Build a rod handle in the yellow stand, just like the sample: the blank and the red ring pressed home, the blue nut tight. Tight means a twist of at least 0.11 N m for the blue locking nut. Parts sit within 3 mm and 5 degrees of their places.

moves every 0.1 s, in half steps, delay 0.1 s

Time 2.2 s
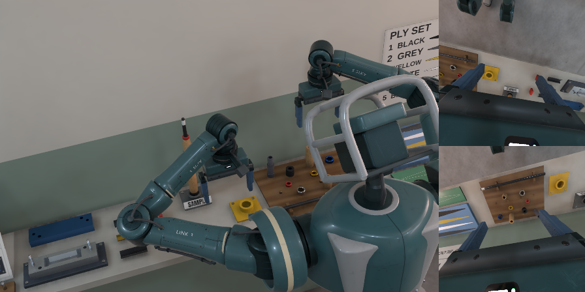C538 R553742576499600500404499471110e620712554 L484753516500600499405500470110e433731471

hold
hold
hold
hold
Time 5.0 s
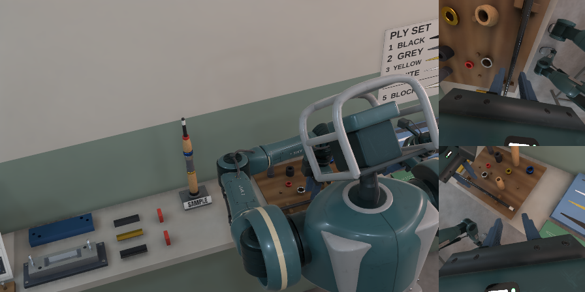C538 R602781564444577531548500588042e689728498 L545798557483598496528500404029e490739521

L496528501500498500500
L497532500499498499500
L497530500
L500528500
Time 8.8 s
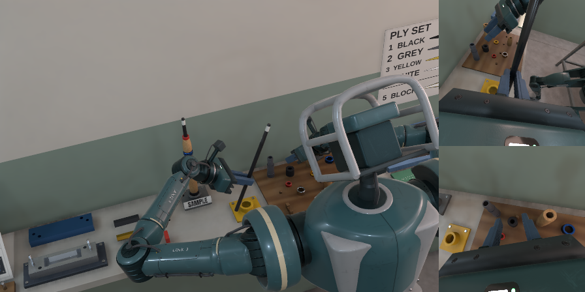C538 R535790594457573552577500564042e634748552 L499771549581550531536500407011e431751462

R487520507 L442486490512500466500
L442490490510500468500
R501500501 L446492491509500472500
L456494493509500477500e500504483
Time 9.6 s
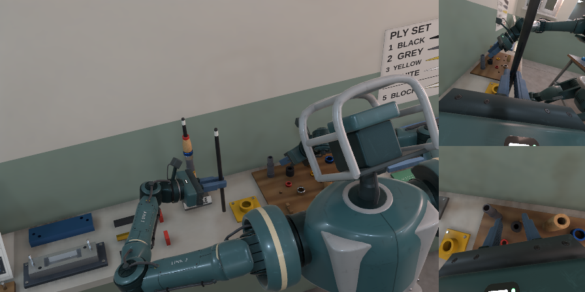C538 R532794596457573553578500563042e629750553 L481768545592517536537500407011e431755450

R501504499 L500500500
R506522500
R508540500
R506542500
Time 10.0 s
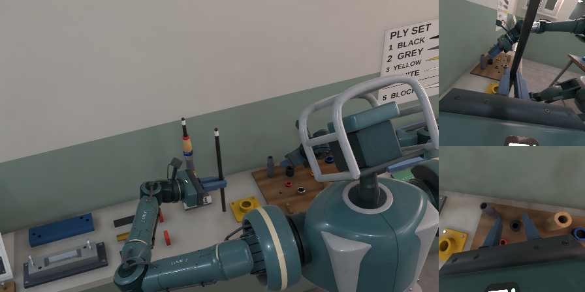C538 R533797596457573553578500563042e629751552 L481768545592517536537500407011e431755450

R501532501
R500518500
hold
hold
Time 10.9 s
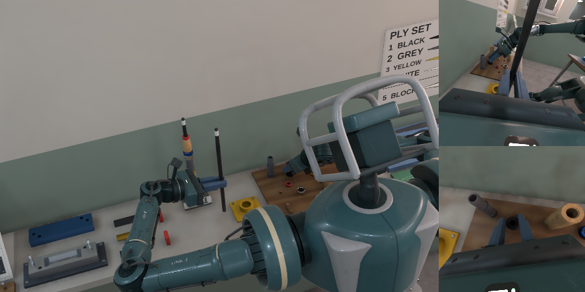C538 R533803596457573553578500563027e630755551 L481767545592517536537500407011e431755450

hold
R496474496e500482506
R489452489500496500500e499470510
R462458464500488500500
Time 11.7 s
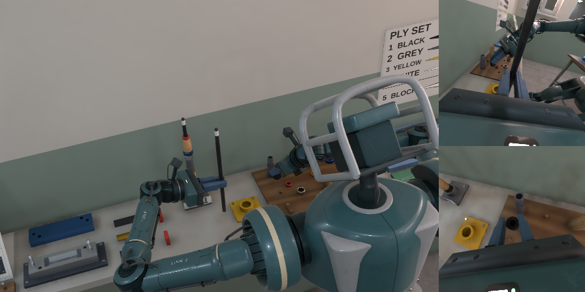C538 R521794584451573547569500573027e623751553 L481768545592517536537500407011e431755450

R419490420500474500500
R420490422500476500500
R428494430499478501500
R445508453500486503500
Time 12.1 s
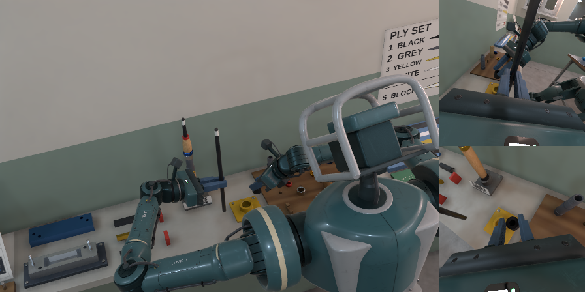C538 R502792564442573535552500586027e610751554 L481768545592517536537500407011e431755450

R465522476500494500500
R482518490500498500500
hold
hold
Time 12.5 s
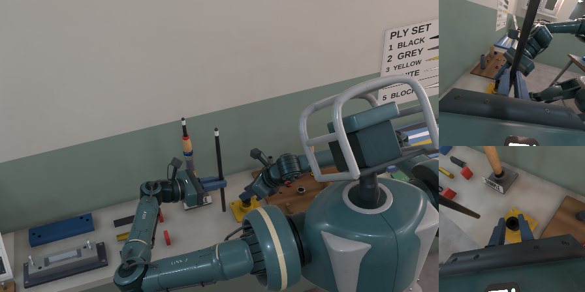C538 R495795559440573533548500588027e602753552 L481768545592517536537500407011e431755450

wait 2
R499504501
R499508504
R499512501
R500512500
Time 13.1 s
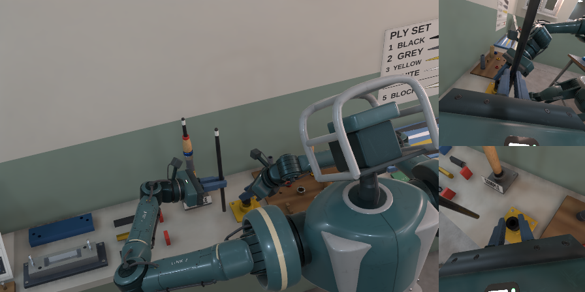C538 R495795559440573533548500588027e602754552 L481768545592517536537500407011e431755450

R500510500
R500508500
R500508500
R500508500
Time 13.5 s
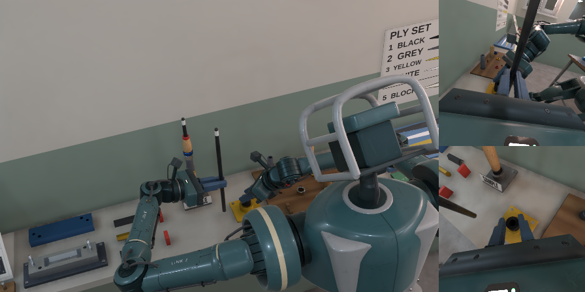C538 R495798559440573533548500588027e602755552 L481768545592517536537500407011e431755450

R500510500
R500512500
R500514500
R500512500
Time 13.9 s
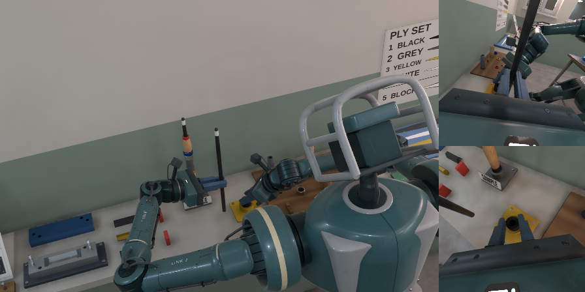C538 R495800559440573533548500588027e602756551 L481767545592517536537500407011e431755450

R500510500
R500508500e499496501
hold
hold
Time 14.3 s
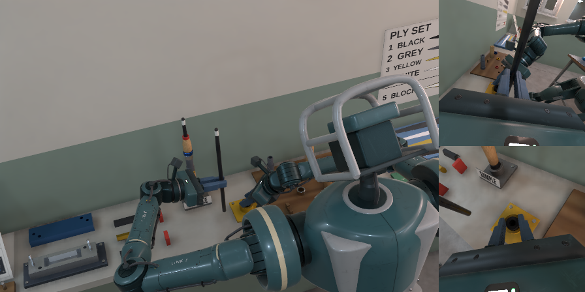C538 R495802559440573533548500588027e602757551 L481768545592517536537500407011e431755450

hold
R500500500500500500515
hold
hold
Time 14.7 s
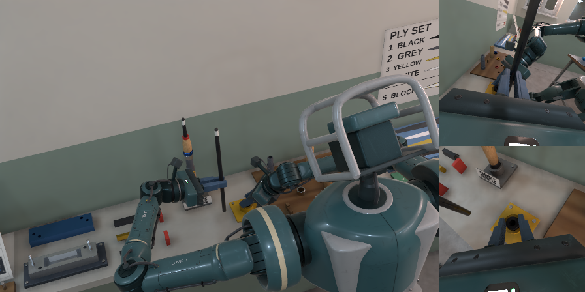C538 R495803559440573533548500588031e602757551 L481767545592517536537500407011e431755450

hold
R511498494
R531496483
R546494464 L511498509
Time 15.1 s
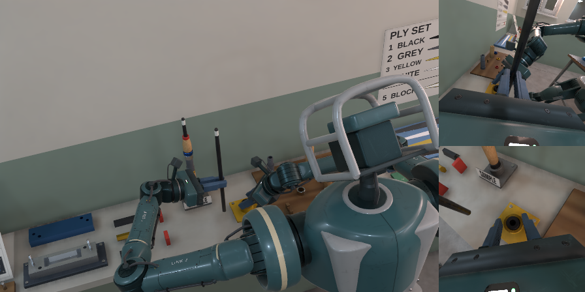C538 R496802559440573533548500588042e603757551 L481768545592517536537500407011e431755450

R547490445 L531498523
R537488441 L546498536
R522490451 L553496543
R510494468 L552496544
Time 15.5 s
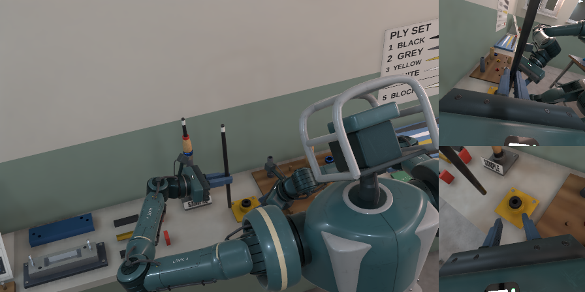C538 R505800549440573533548500588042e610758551 L487767550592517536536500407011e432757455

L551498543
R500498497 L539506531
L521516516
L507518504
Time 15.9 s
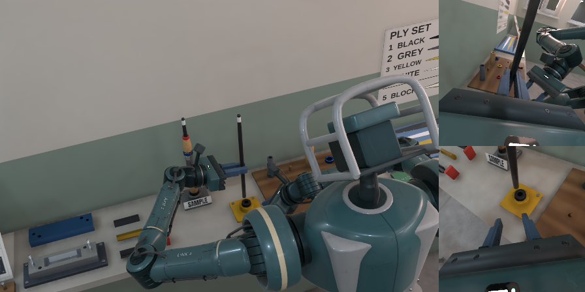C538 R507800545440573533548500588042e610759551 L497767559592517536537500407011e436761465

L501510501
hold
L500500500
hold
L499502499
L499504499
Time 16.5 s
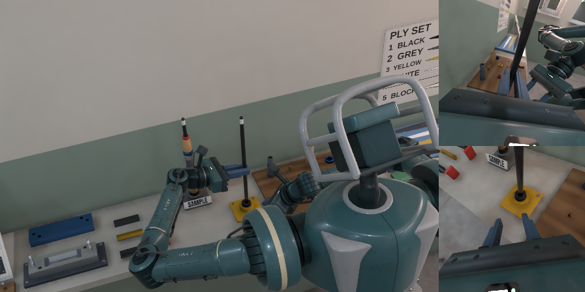C538 R507799544440573533548500588042e610759551 L498770560592517536537500407011e436762465

L499508499
L499514499
L500516500
L500512500
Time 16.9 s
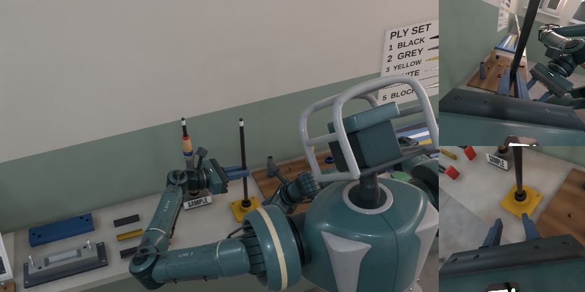C538 R507799544440573533548500588042e610759551 L498771559592517536537500407011e437763465

L500512500
L500514500
L500516500
L500516500
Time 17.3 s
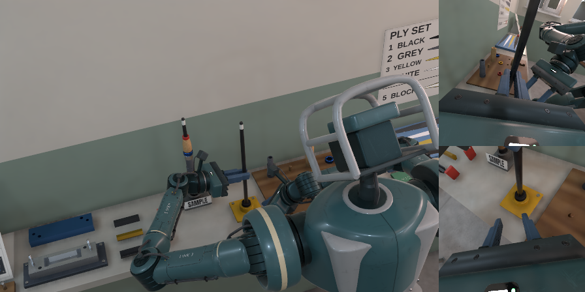C538 R507799544440573533548500588042e610759551 L498774559592517536537500407011e437764465

L500514500
L500512500
L500510500
L500510500
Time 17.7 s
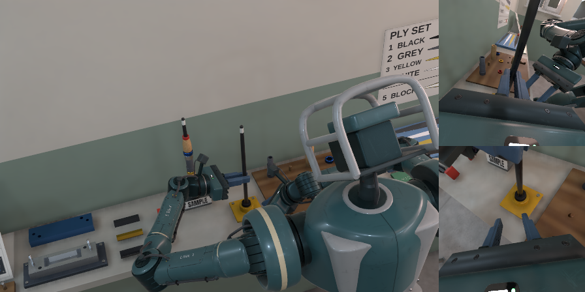C538 R507799544440573533548500588042e610759551 L498777559592517536537500407011e438765465

L500508500
L500510500
L500510500
hold
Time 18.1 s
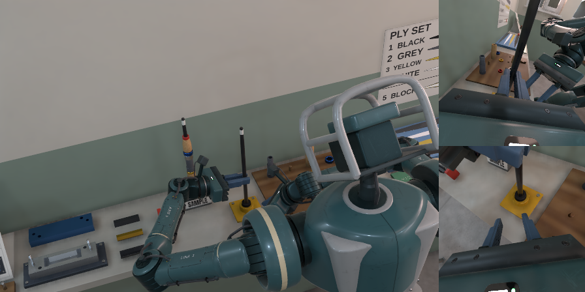C538 R507799544440573533548500588042e610759551 L498779559592517536537500407011e438766465

hold
L500504500
L500500500
L500498500
L500496500
L500494500
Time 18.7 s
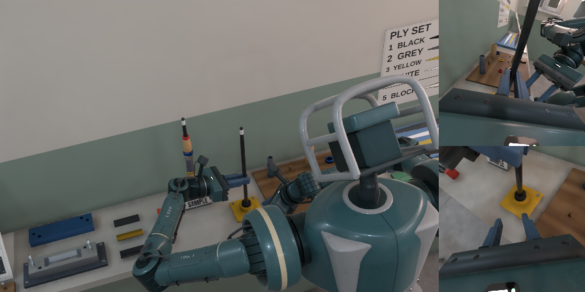C538 R507799544440573533548500588042e610759551 L498779559592517536537500407011e438766465

L500492500
hold
hold
hold
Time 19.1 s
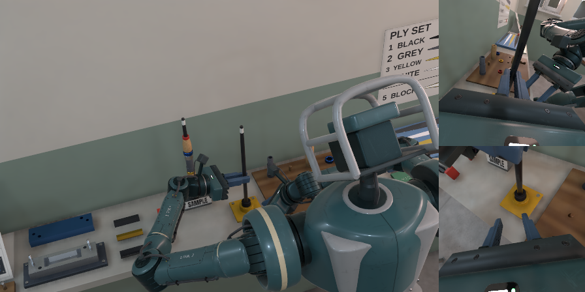C538 R507799544440573533548500588042e610759551 L498777559592517536537500407011e438765465

R515494521 L500504500
R535488544e545476509 L500508500
R550482563501500501500e565466509
R557478573 L500504500
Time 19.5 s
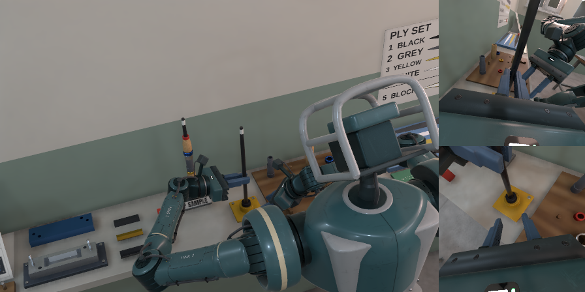C538 R512798551440573533548500588042e615757552 L498778559592517536537500407011e438766465

R559476577
R560476578 L501502499500500500531
R560476578501500501500
R560476581 L497500500
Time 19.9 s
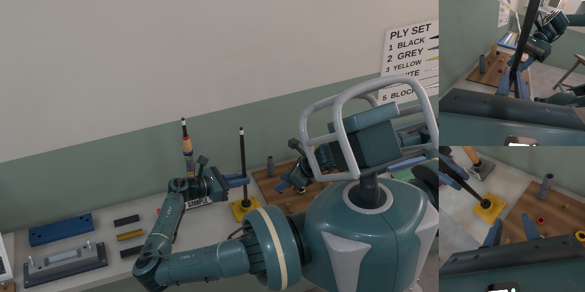C538 R523793566440573533548500588042e631749553 L498779559592517536537500407012e438766465

R560478578e554464489 L480498494
R562476580 L461498486
R560476578500500500500 L442490478500500497500
R560476578500500503500 L437480478501500496500
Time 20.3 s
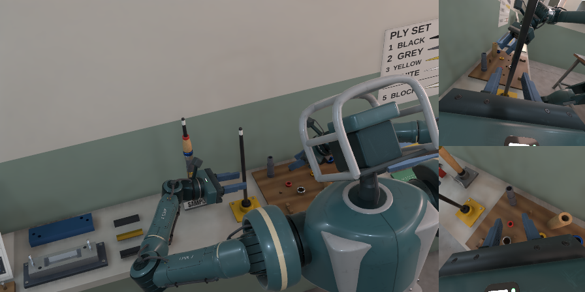C538 R536787584439572534548500588042e643742550 L493779557592517536537500407042e437765463

R559478577 L448478481501500496500
R553482571 L466482488
R541500553 L483490494501500499500
R524518530
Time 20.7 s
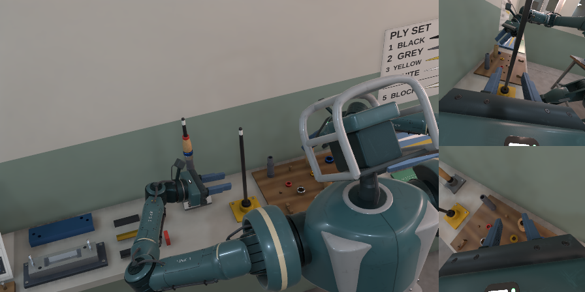C538 R549782602438571534548500588042e649739548 L482774553592514537537500407042e435762458

R511518514
hold
hold
hold
R499524499
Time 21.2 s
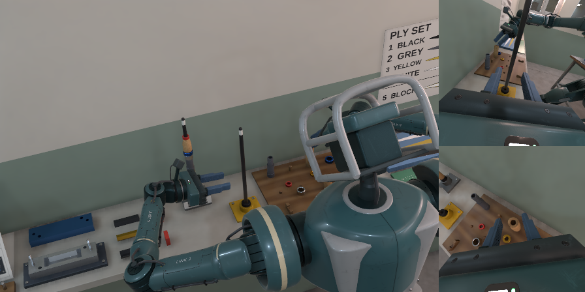C538 R551785605438571534548500588042e649741547 L482774553592514537537500407042e435762458

R497544500
R499554501
R499552501e494514500
R499544499
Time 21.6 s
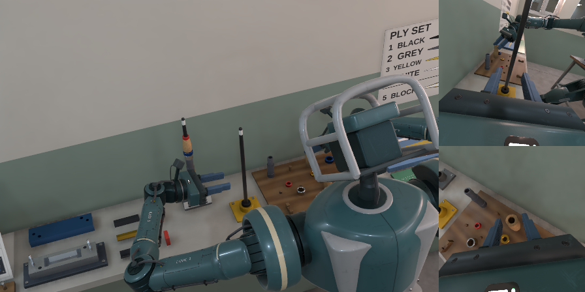C538 R551793605438571534548500588042e648744547 L482774553592514537537500407042e435762458

R500532500
R500516500
R500504500
hold
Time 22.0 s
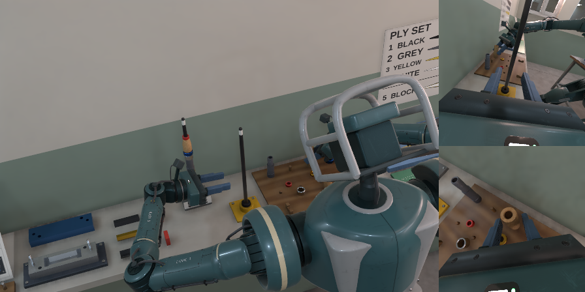C538 R551800605438571534548500588042e647746548 L482774553592514537537500407042e435762458

R500500500500500500479
hold
hold
hold
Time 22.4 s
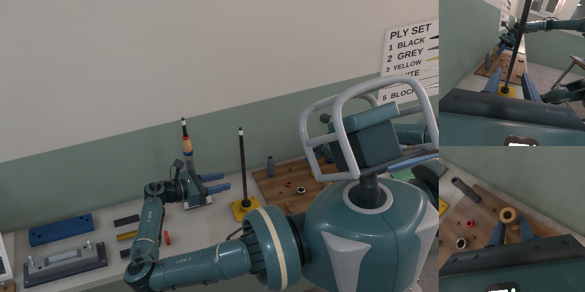C538 R551800605438571534548500588027e647746547 L482774553592514537537500407042e435762458

hold
hold
R500476500
R499450499
R492432489
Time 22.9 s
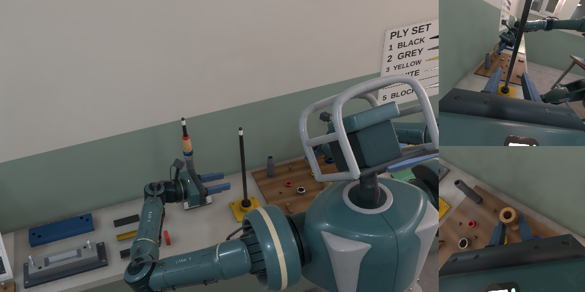C538 R551796605438571534548500588027e647745548 L482774553592514537537500407042e435762458

R480430477
R468428464
R458428452
R454428444
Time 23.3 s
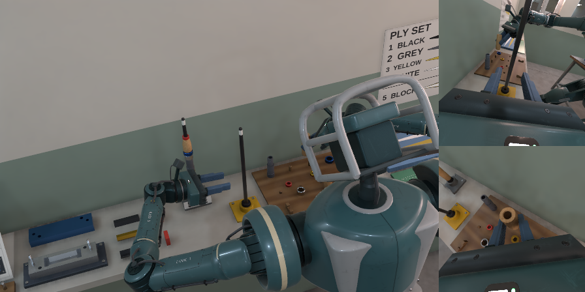C538 R546781599438571534548500588027e648740548 L482774553592514537537500407042e435762458

R454428444e479466513
R454428444e474462514
R452428446e470464515
R454430447e466466514
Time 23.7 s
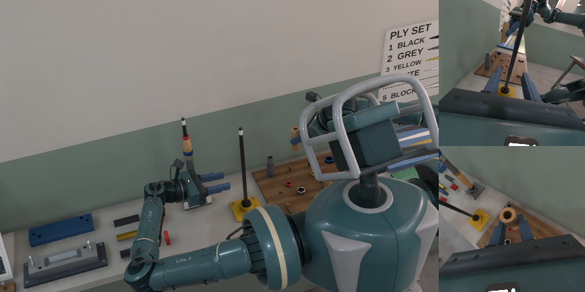C538 R536765586438571534548500588027e644732551 L482774553592514537537500407042e435762458

R455428446e465460512
R454428444
R452426446
R455430446
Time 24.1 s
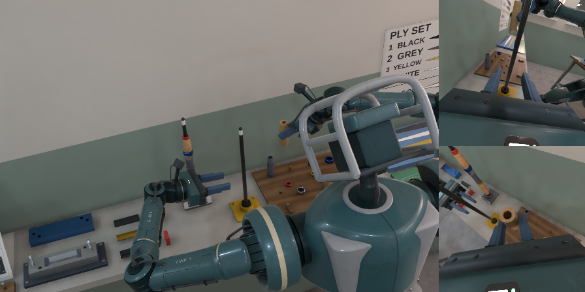C538 R526749574438571534548500588027e635724554 L482774553592514537537500407042e435762458

R455428446
R452428446
R452428446
R455428446
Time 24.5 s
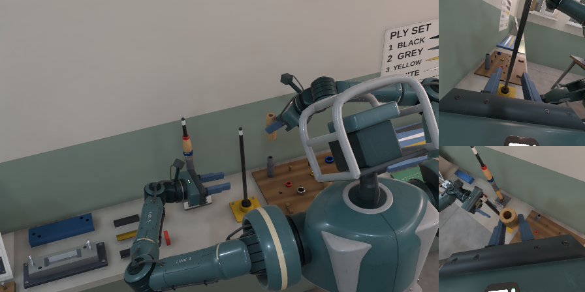C538 R517735563438571533548500588027e623714554 L482774553592514537537500407042e435762458

R455428446
R454432447501500501500e444442480
R455442449e448448478 Le497494503
R465472459
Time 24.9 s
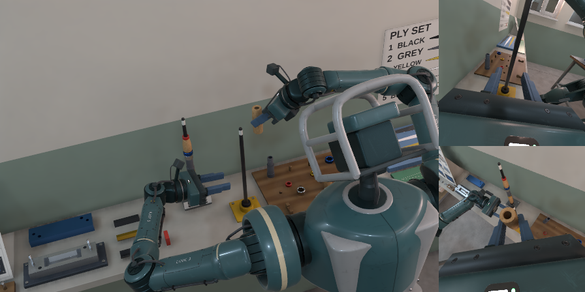C538 R506718550438571534548500588027e611702551 L482774553592514537537500407042e435762458

R475502472
R487512487
hold
R499500499
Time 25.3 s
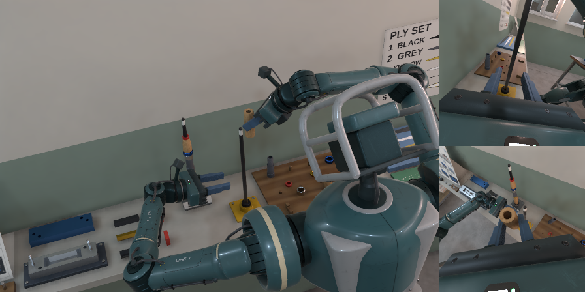C538 R502717544438571534548500588027e604698549 L482774553592514537537500407042e434761458

hold
R499500504
R491498525
R481498547
R475498561
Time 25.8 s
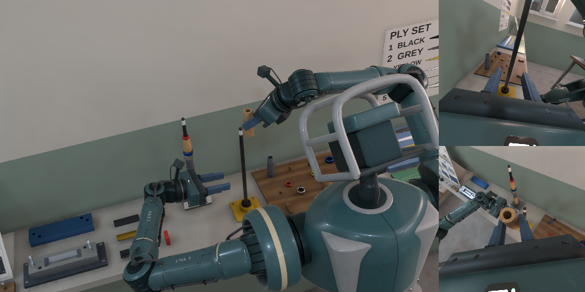C538 R501717545438570534548500588027e604699549 L482774553592514537537500407042e434761458

R474498562
R481506544
R491516520
R500516506
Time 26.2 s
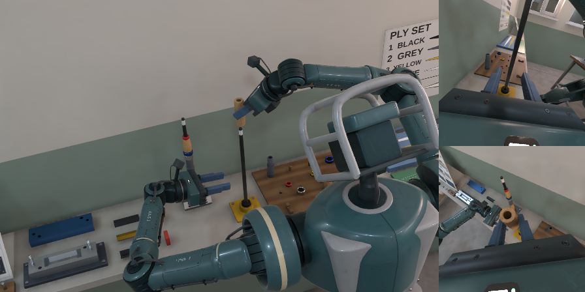C538 R496717558438571533548501588027e600702550 L482774553592514537537500407042e434761458

R501514501
R500514500
R500520500
R500528500
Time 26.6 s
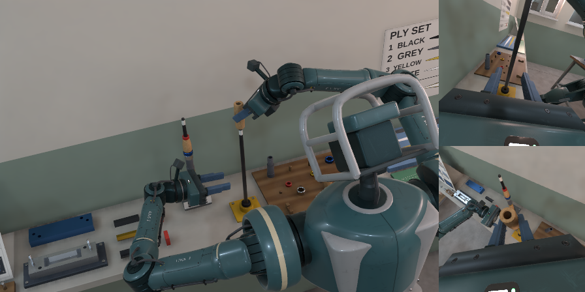C538 R495721559438570534548500588027e601703551 L482774553592514537537500407042e434761458

R500538500
R500566500
R500592500
R501604501
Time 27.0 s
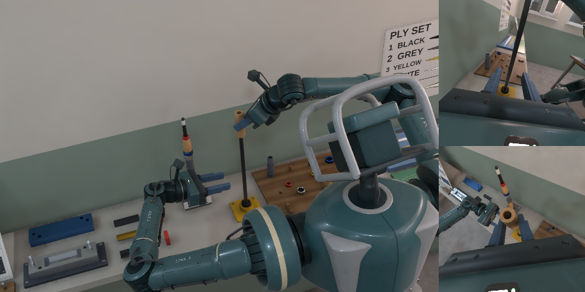C538 R495730559438571534548500588027e602708552 L482774553592514537537500407042e434761458

R501604499
R501604499
R500604500e501550507
R501604501e499548504
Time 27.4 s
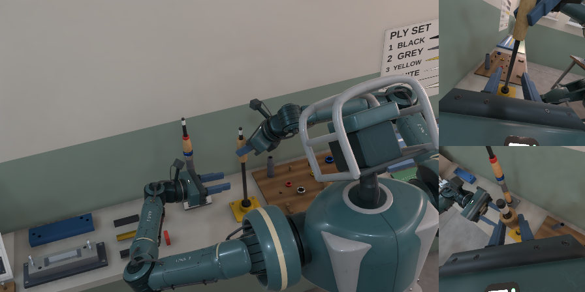C538 R495753559438570534548500588027e603720555 L482774553592514537537500407042e434761458

R500604500e497554503
R500604500e499560501 Le500500500
R501600501e499558499
R501584499
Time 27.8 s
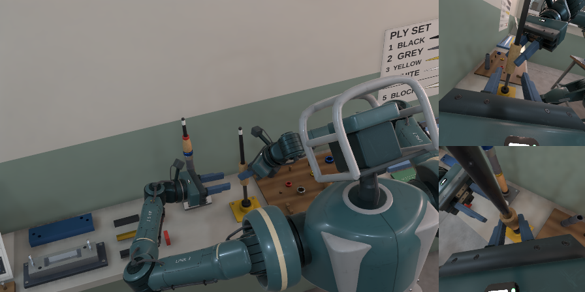C538 R495774559438571534548500588027e603732556 L482774553592514537537500407042e434761458

R501564499
R501542501
R500526500
R500514500
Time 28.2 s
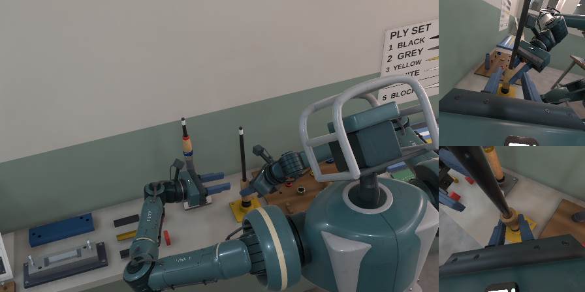C538 R496791559438571534548500588027e602741555 L482774553592514537537500407042e434761458

R500508500
R500504500
hold
hold
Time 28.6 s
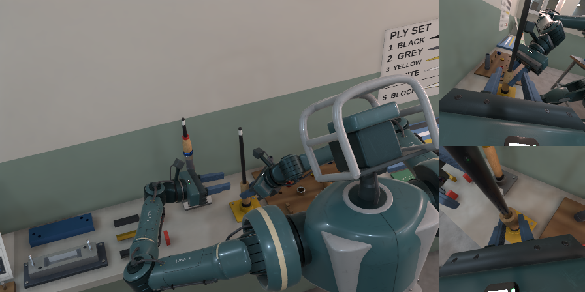C538 R496793559438570534548500588027e602742555 L482774553592514537537500407042e434761458

R500504500499500499515
hold
hold
hold
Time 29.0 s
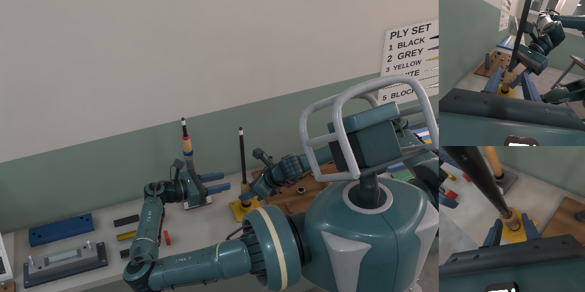C538 R496794559438571534548500588041e602742555 L482774553592514537537500407042e434761458

R511498494
R534494483
R557492483500498500500e554490506
R571494498500494500500e575486505
